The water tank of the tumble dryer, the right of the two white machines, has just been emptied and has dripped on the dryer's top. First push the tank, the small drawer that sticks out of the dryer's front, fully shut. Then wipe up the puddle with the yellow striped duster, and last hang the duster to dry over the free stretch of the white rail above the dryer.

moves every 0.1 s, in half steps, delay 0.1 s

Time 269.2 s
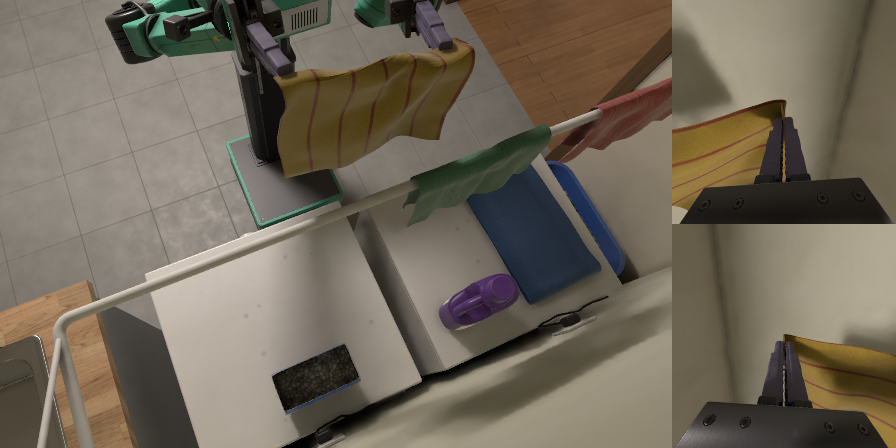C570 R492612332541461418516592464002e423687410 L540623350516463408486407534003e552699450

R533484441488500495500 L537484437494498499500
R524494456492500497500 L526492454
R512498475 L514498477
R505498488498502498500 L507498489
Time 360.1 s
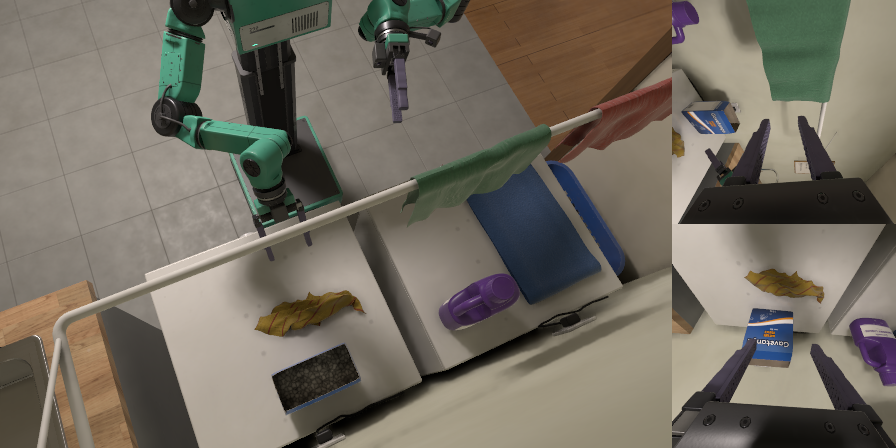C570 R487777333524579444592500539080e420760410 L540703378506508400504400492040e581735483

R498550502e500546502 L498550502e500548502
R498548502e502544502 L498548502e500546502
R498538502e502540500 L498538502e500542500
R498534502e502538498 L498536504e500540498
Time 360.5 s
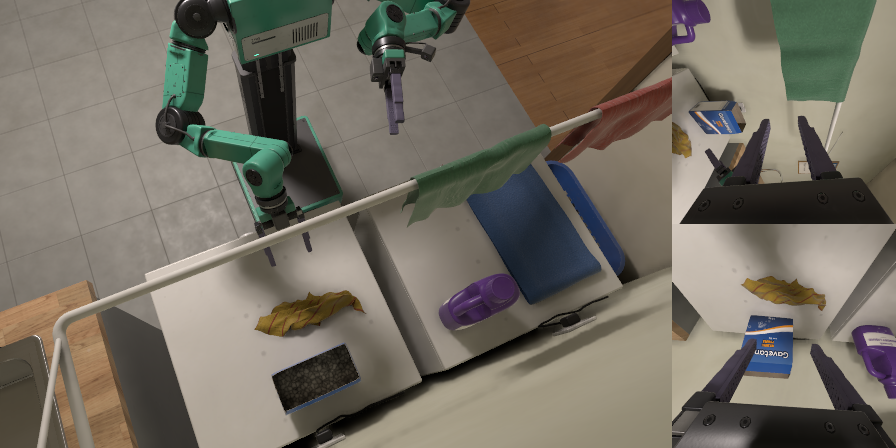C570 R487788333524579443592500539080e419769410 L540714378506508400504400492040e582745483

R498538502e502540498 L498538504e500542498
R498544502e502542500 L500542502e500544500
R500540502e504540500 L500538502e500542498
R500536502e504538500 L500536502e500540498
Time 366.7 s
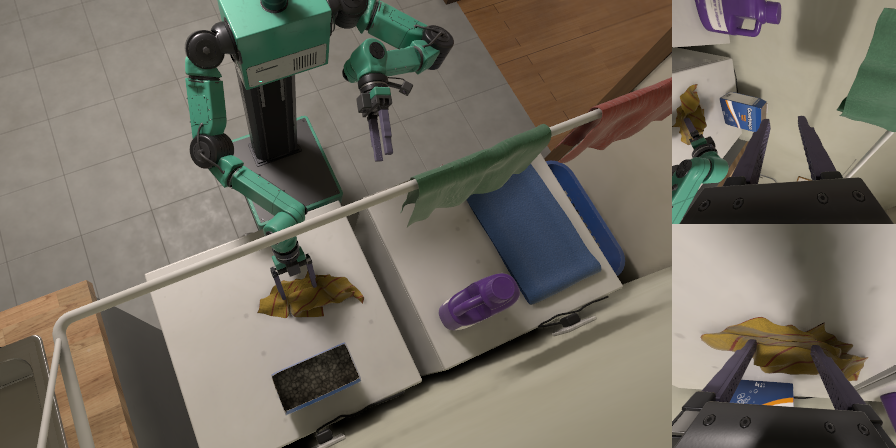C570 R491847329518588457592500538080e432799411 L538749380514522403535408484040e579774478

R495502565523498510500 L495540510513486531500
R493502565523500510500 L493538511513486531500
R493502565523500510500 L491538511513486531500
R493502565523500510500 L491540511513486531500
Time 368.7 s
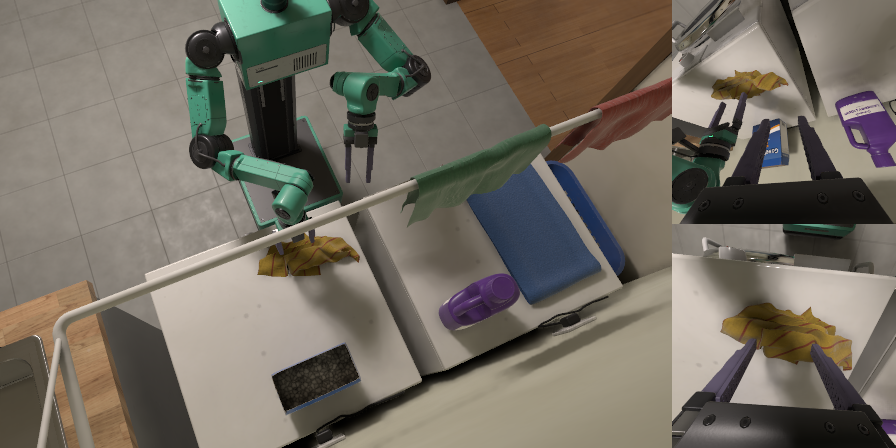C570 R489833355506599487592500539080e433797410 L528796386499580440600503503040e566792467

L482544496522486522500
L482544496524486522500
L482544496524484522500
L482544496522484522500
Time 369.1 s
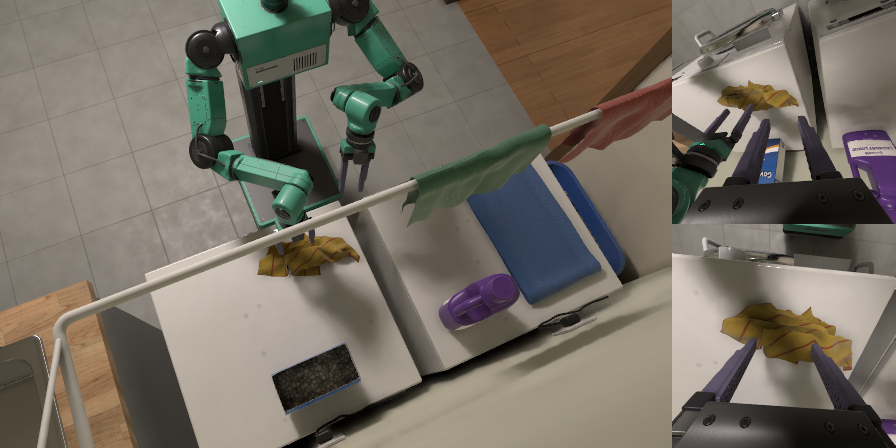C570 R489833355506599487592500539080e433797410 L524806384491589455597518516040e561795464

L479544494522486524500
L479542494522486524500
L482540496522486522500
L486532497517488517500
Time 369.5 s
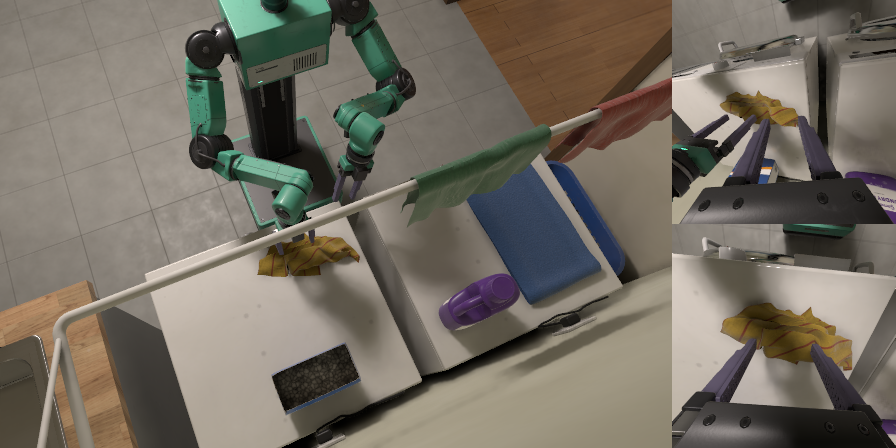C570 R489833355506599487592500539080e433797410 L519816383479593469590531531040e556797461

L488524499513492513500
L494512500
hold
hold
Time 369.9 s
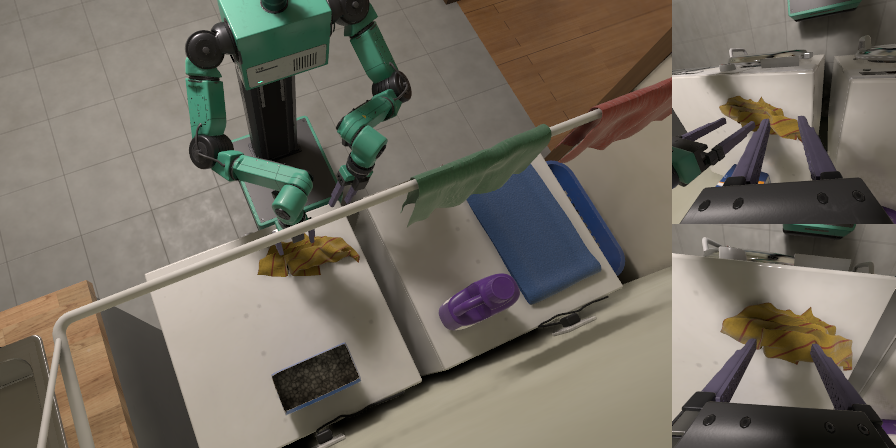C570 R489833355506599487592500539080e433797410 L518819382474593474587534536040e555798461

R475500488498494500474
R447502470496490498460 L496500500500500500490
R430504460494486497460 L477516488502500498500
R424508456494484497460 L454532476504500498476
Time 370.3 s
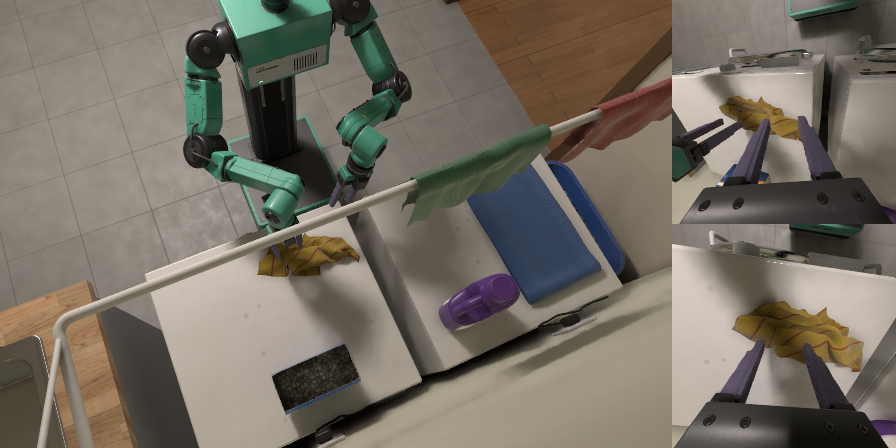C570 R480834349508599485589500545040e426797410 L516821381475593475587534536040e553798459

R433514461494488497460 L439546467504500496500
R452522472496492498500 L431552462504500496466
R473528484 L431554462504500496500
R485532493498498500500 L437552465504500496483
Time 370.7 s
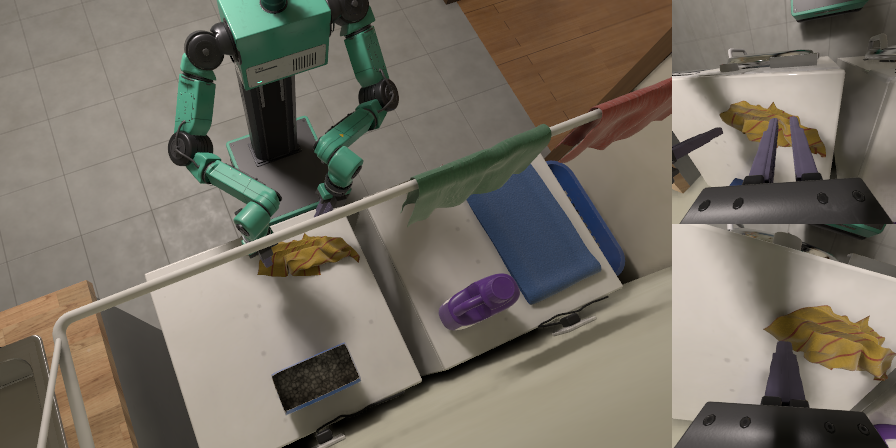C570 R468839342510598483586500551000e419797411 L502832372477595479588529537003e542796452

R490536499 L454546474
R492534501 L468538483498500498500
R496526502 L481536490
R500516502 L489536493
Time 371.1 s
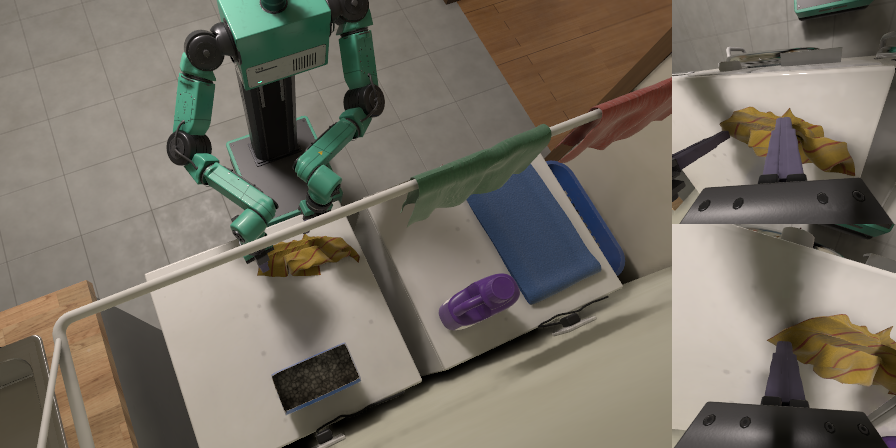C570 R467846341510598482586500551000e418799412 L494842368479596480589527537000e534795449

R500512504 L496528496500500500500
R500510504 L498518498
L500512500
L500510502
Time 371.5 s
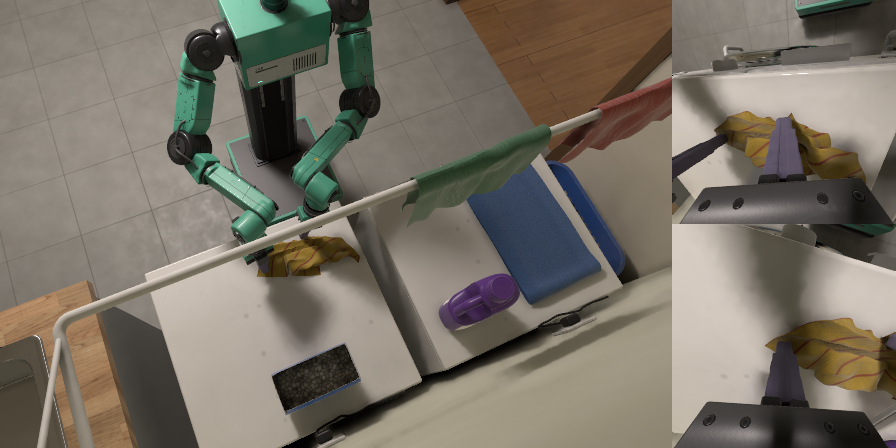C570 R467848342511598482586500551000e418799413 L493847367479596480589527537000e531796448

L500506502
hold
hold
R499504490502506500500 L499500508
R498504476502512500500 L497500512
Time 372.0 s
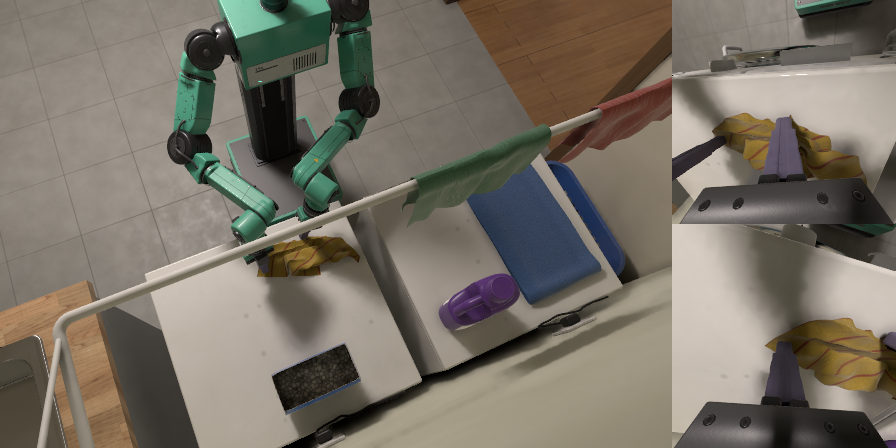C570 R467848341511598482586500551000e419799412 L493848367479596480589527537000e532796449

R498504470500516500500 L497500512
R498504470500516500500 L497500514
R498504470500516500500 L497500514
R498504470498516500500 L497502514
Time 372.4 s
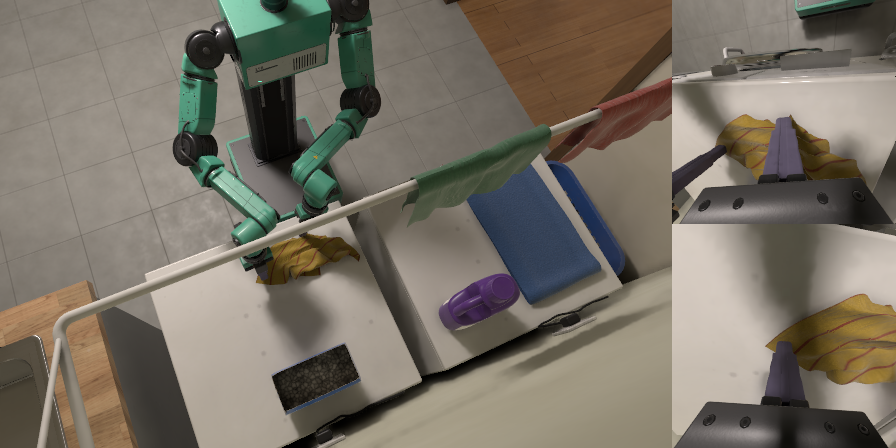C570 R466848335509598482591499541000e424796409 L492848370479596480589527537000e533798450

R498504472498516500500 L497502514
R496504470500514500500 L497500514
R498504470500514500500 L495502512
R498504474500514502500 L497502512
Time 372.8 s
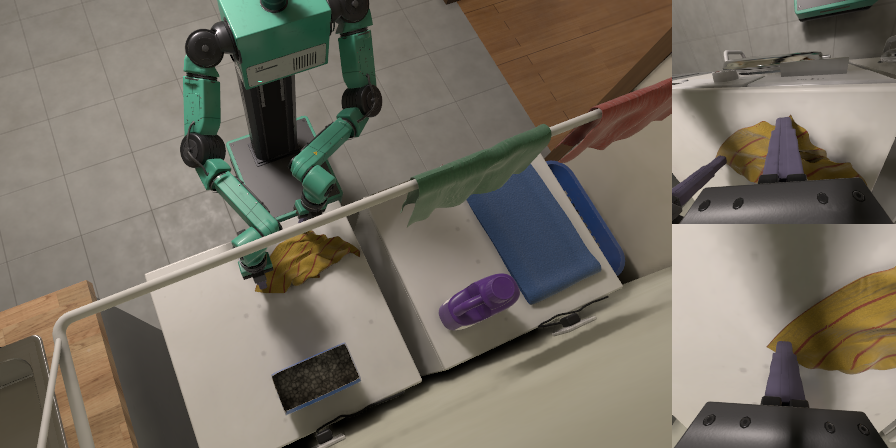C570 R465848328507598481595499531000e431792407 L491848372479596480589527537000e534800452

R499504486 Le508500501
hold
L500502502
hold
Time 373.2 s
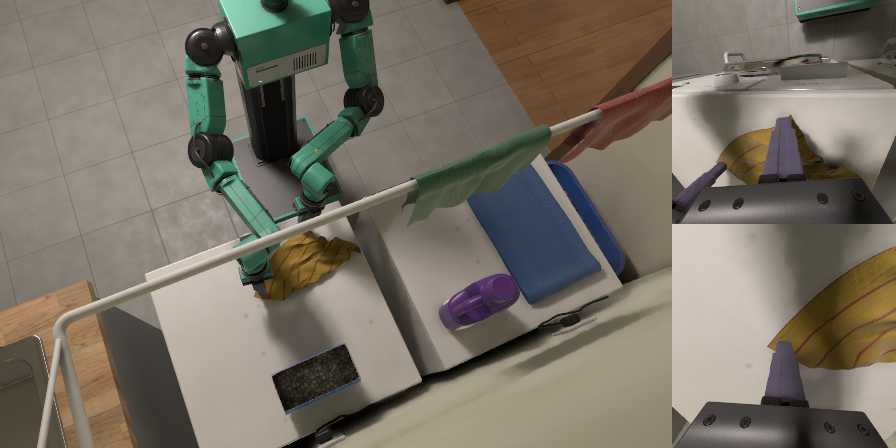C570 R465848325505598481597500526000e434790406 L491848373479596479589527537000e535800452

L500500502
R500484504498500498500 L502478502
R502458506498496498511 L506448503
R511454513494488497500 L519426510494504495500
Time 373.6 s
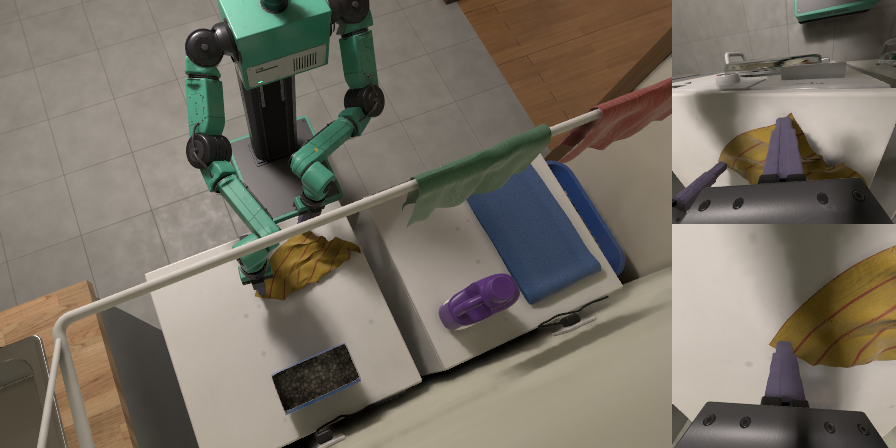C570 R465844325506598480596500527000e431790406 L491843373479596480589527538000e536799452

R524468524491478493520 L536420523485510489500
R529482530489470491500 L549428530481514484500
R529486530489470491509e465516513 L553440532478518480500
R528490528489470493500e467512513 L553448530478518478500
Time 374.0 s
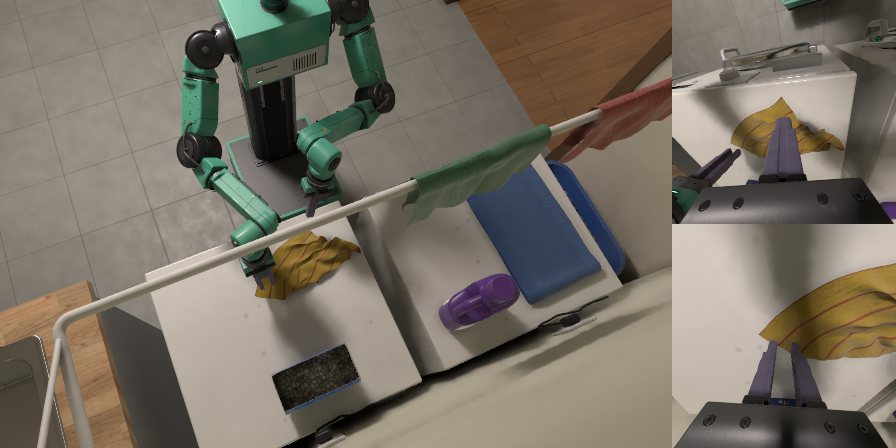C570 R471840330516595474589497546029e423795409 L500827379487594468594521525000e546799455

R528492528489470493509 L553450530478518478500
R528492528489470491500 L555450530476518480500
R529490530489470491509 L555448530476518480500
R529490530489470491500 L553448532476518478500
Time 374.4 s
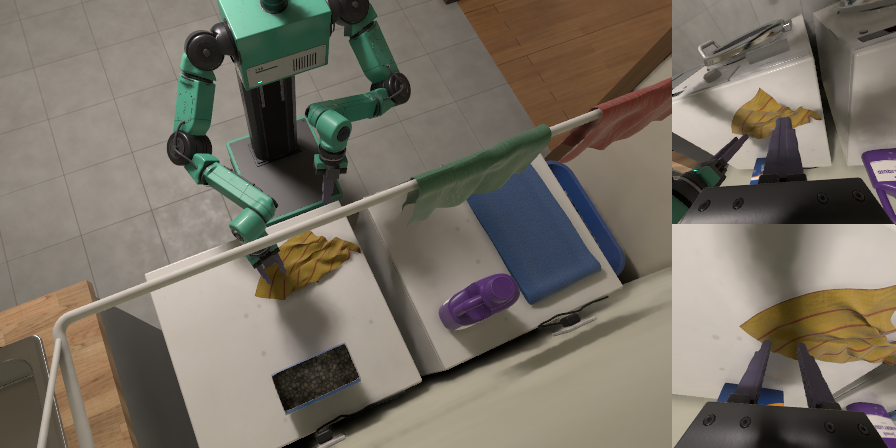C570 R477838336528592471576497565047e417798412 L512816385496588453599509509000e557798463

R529490530489470491509 L553448530476518478500e551482540
R526490528489470491500 L553448530478518478500e552478544
R528490528489470491504 L553448530478516478500
R522492522491476493500 L551450530478516480500
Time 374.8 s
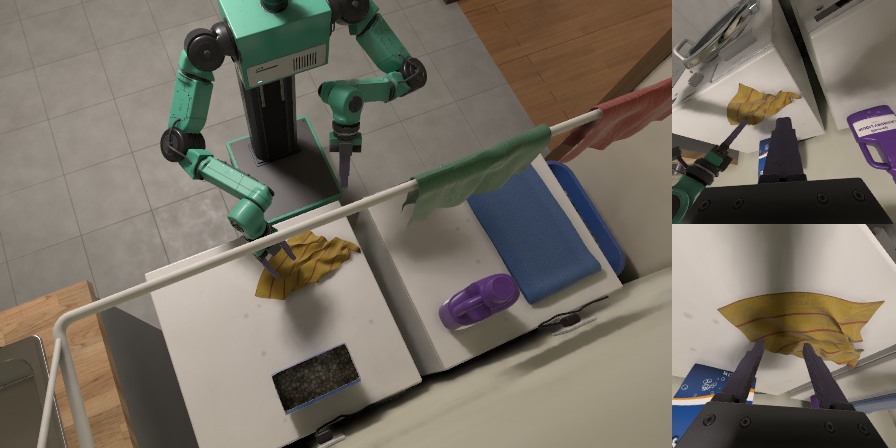C570 R483836342540587472559499581060e412799415 L523805391503578438600493496000e568794473

R516494519494482495500 L544450526478518482500e525504554
R511496513496488496500 L530450520478518482500e454576528
L525462516483510485500e372630501
L527482514491502491500e347616491
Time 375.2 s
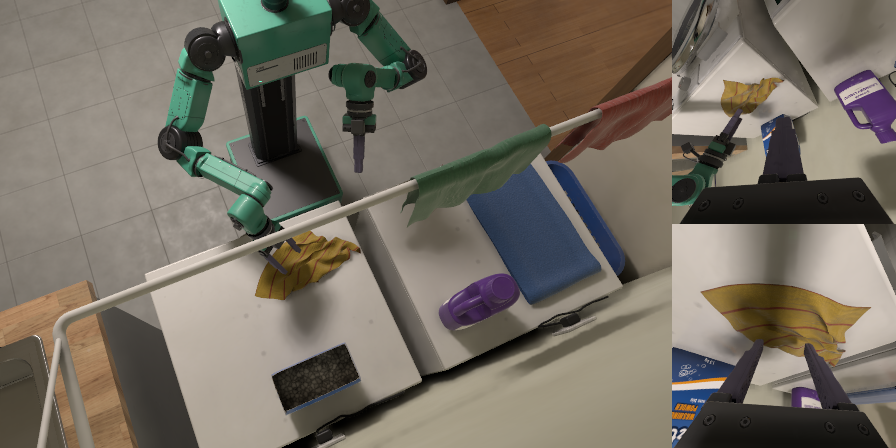C570 R486836345545585473551500586060e411800416 L531794396504567426597479486000e559808480

L517496511e401558492
L506502505e463516495
hold
hold
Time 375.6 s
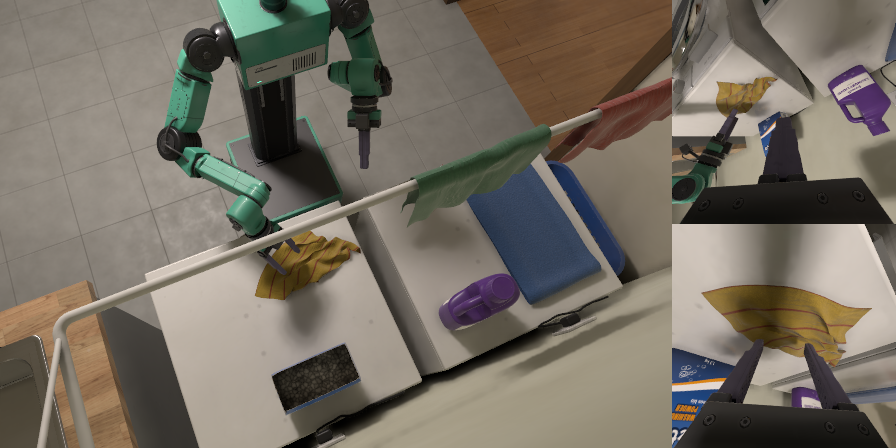C570 R485836344545585473551500586060e411800416 L534794397505566425596477486000e546816479

hold
hold
L496498502
L496498502
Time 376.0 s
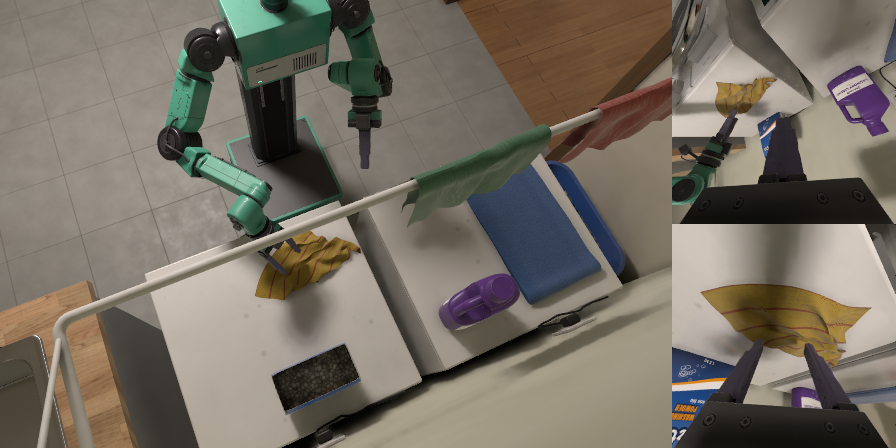C570 R485836344545585473551500586060e411800416 L533794397505566425596477487000e546816479

hold
hold
R500500502
R496516504
R493532507
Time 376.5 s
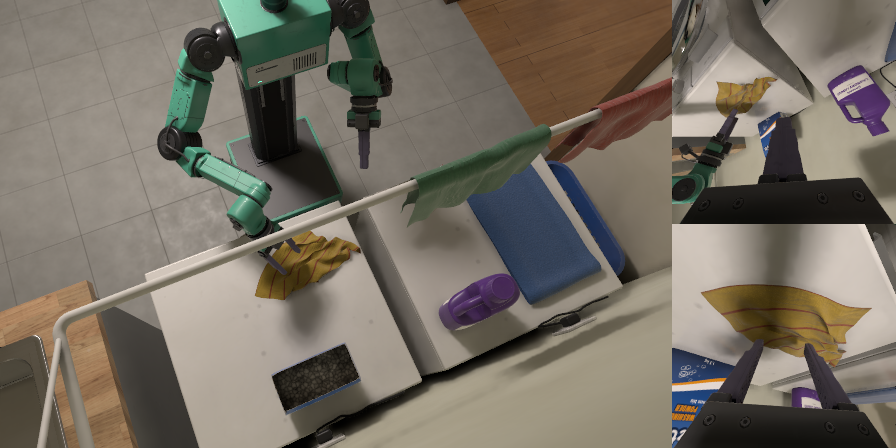C570 R485837344545585473551500586060e411800416 L533794397505566425596477487000e546816479

R491538507
R491538509
R495528506
R498520504
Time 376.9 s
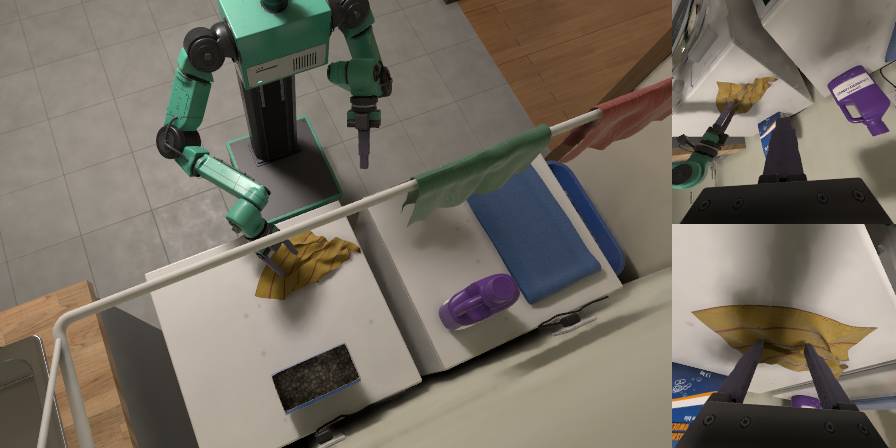C570 R483845345545585473551500586060e409802419 L533794397505566425596477487000e546816479

R500516502
R500514502
hold
hold
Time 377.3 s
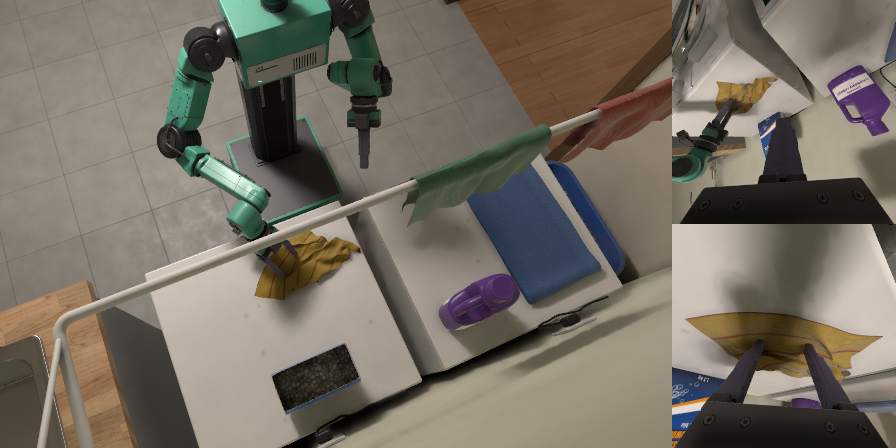C570 R483847345546585473551500586060e409803420 L533794397505566425596477487000e546816479

hold
R498506502500500500490 L500500500
R498506502500500500490
R498506502502500502490
R498506502502500502490
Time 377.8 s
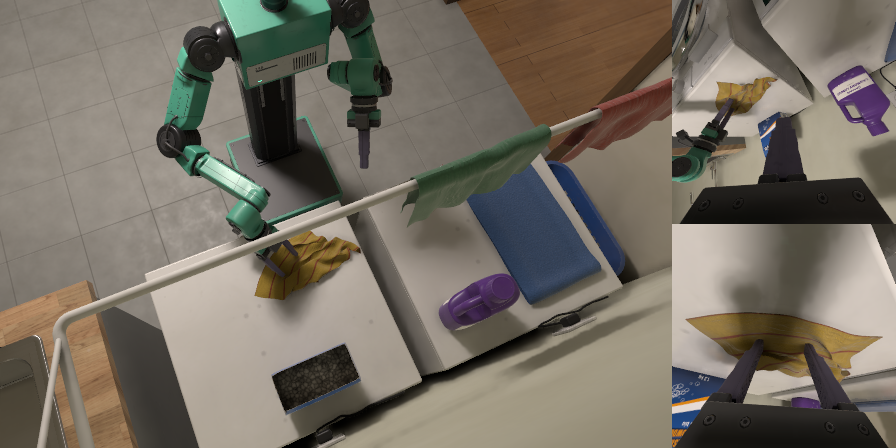C570 R483847346546584472552500586051e409803420 L533794397505566425596477487000e546816479

R500506502500500502490
R500506502500500502490
R498506502502500500490
R498506502502500500490
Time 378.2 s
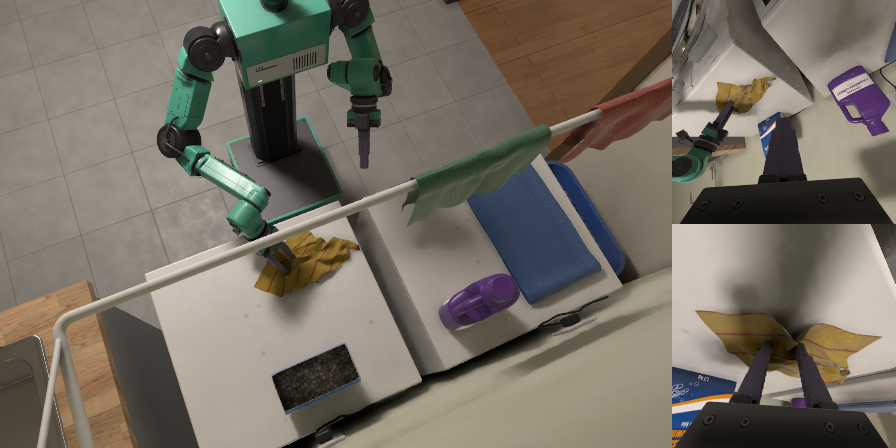C570 R484847346546585472551500586031e409803420 L533794397505566425596477487000e546816479

R498506502500500502490
R498506504500500502490
R498506504502500502490
R498506502502500502492
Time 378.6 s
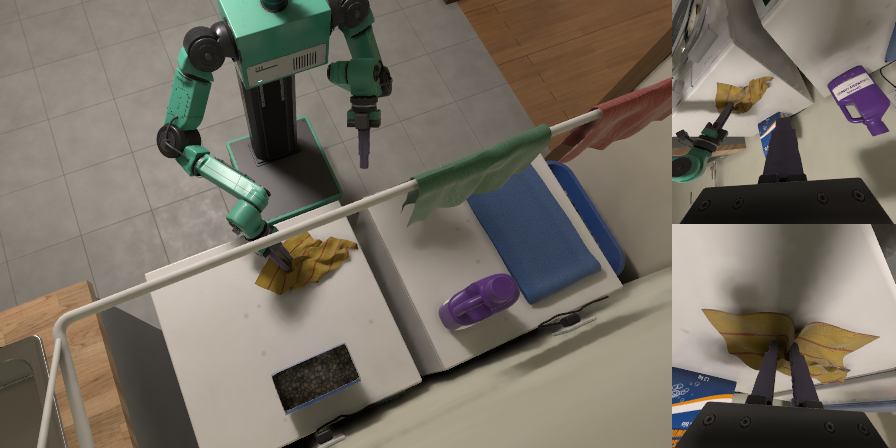C570 R483847346546584472552500586013e409803420 L533794397505566425596477487000e546816479

R498506500500500500494
hold
hold
R498506500502500502500
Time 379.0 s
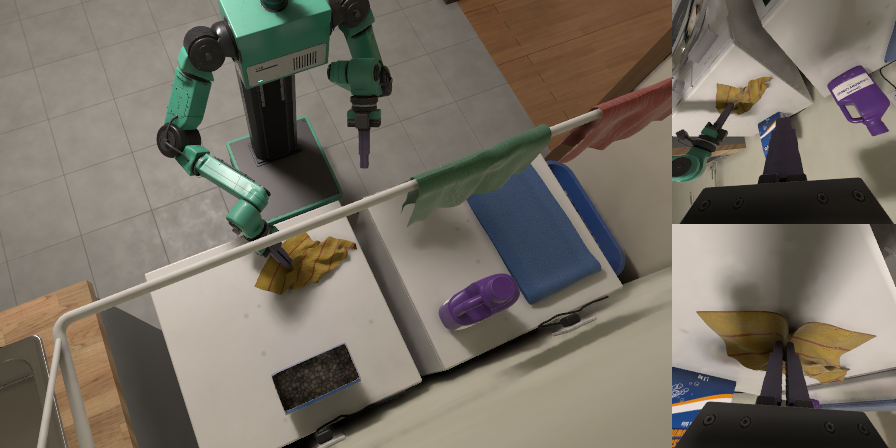C570 R484847346546584472551500586004e409803420 L533794397505566425596477487000e546816479

hold
hold
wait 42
R498504500 L500496500
R498494500e502488500 L500488500e500488500
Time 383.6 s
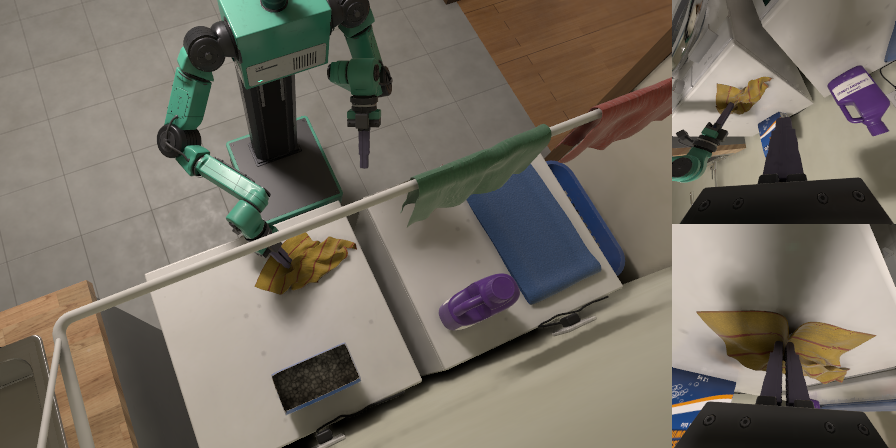C570 R484847346546584473551500586004e409803420 L533794397505566425596477487000e546815479

R498480500e502474500 L500476500e500474502
R498464500500500500495e502462500 L498462502e500462502
R500452504e502458498 L498452504e500456496
R500442504e500454496 L500444504e501452488
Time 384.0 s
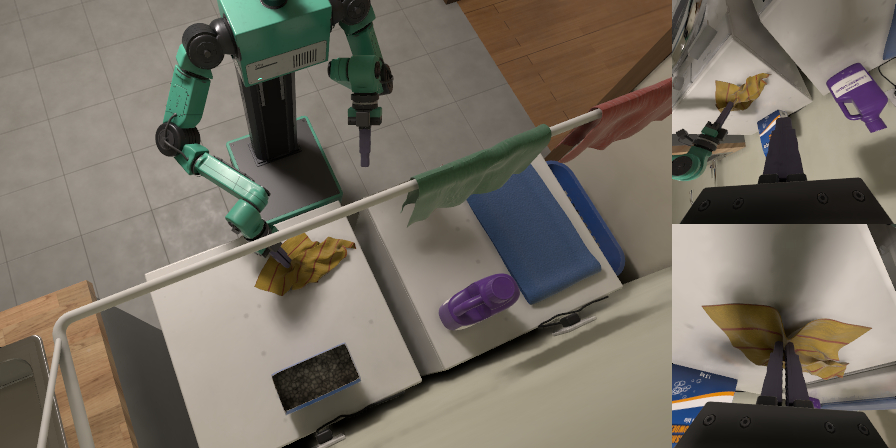C570 R483842345546585473551499586003e409796420 L533788396505566425596477487000e546808478

R500446502e502456498 L500450504e501456492
R500456502e502460500 L500458502e500458498
R500460502e502460500 L500460502e500460500
R498460502e502460500 L500460502e500460502
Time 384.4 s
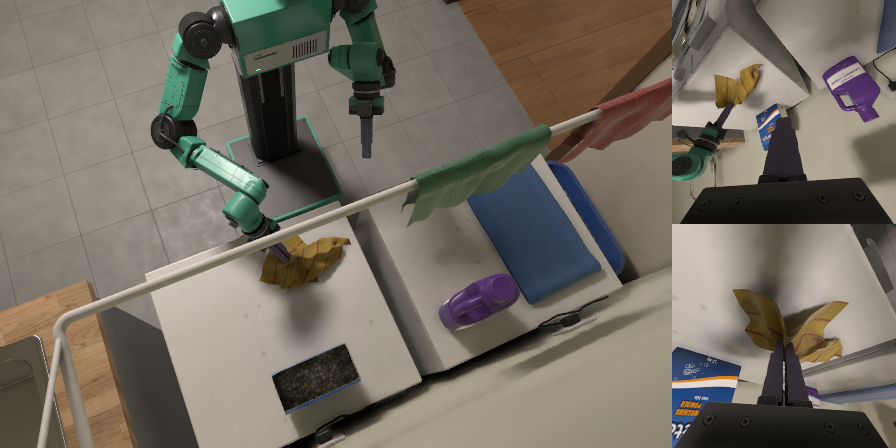C570 R483831345546585473551499586002e409787419 L533777397505567426596477487000e546799477

R498460502e502460500 L500460502e500460502
R500460504e502460500 L500460504e500460502
R500458504e502460498 L500460504e500460500
R500458502e502460498 L500460502e500460500
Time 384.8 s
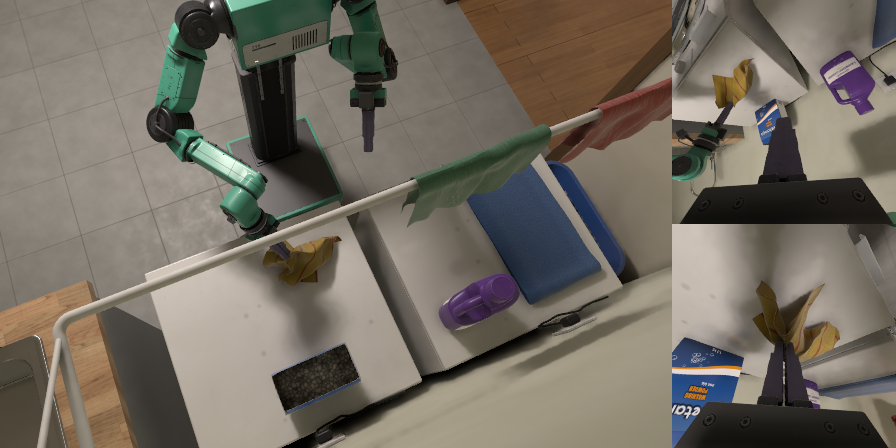C570 R483823346546585473551499586002e409778419 L533769397505566425596477487000e546790477

R500458502e504460498 L500458502e500460500
R500458502e504460500 L500458502e500458500
R500458502e502460500 L500458504e500458500
R500460502e502460500 L500460504e500460502
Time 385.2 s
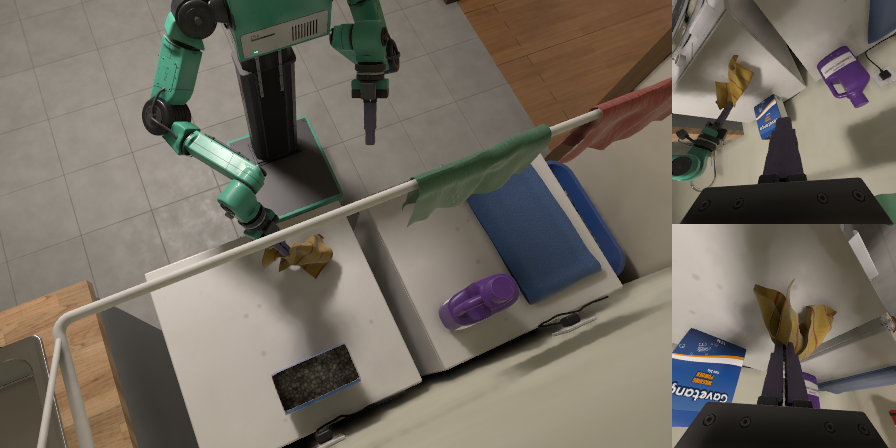C570 R483814345546585473551499586002e409769419 L533760396505566425596477487000e546781477

R500468504e504462500 L500468502e501464510
R500480504e504474502 L500482502e501474512
Re502490500
R500496502498500500500
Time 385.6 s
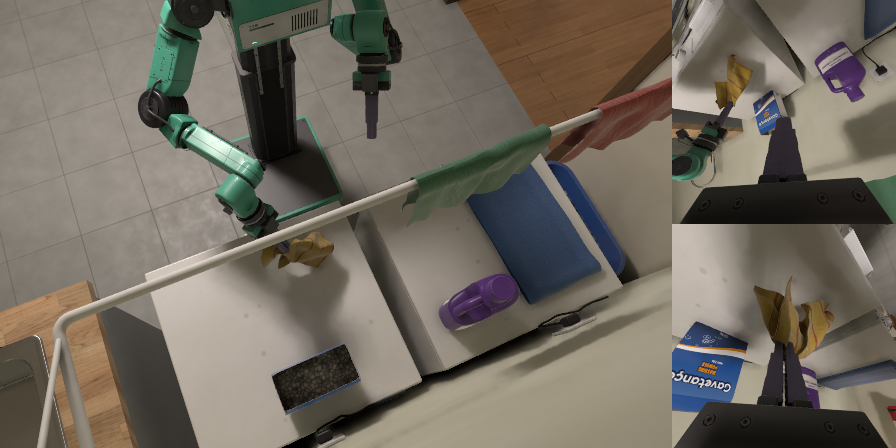C570 R483809346546585473551499586002e409763420 L533754397505567426596477487000e546775479

hold
hold
hold
R498464504500510500500 L504480500495504492500
